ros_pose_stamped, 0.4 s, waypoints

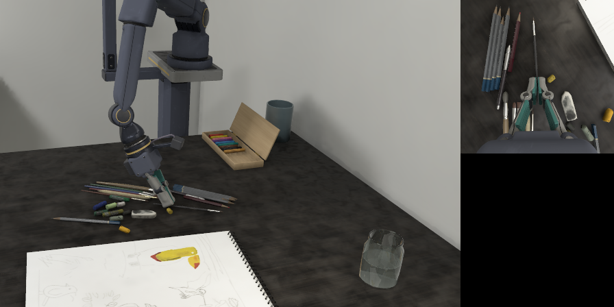R 494 -187 20, 26 41 -87, 85 -53 0, 2. Camera 1597 -556 643, -83 40 -39, 40 91 7
pose: {position: {x: 0.4942, y: -0.1866, z: 0.0199}, orientation: {x: -0.845, y: -0.471, z: -0.222, w: 0.121}}
gripper: {position: 0.0022}

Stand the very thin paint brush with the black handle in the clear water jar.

pose: {position: {x: 0.5658, y: -0.1332, z: 0.1063}, orientation: {x: -0.765, y: -0.612, z: -0.200, w: -0.029}}
gripper: {position: 0.0031}
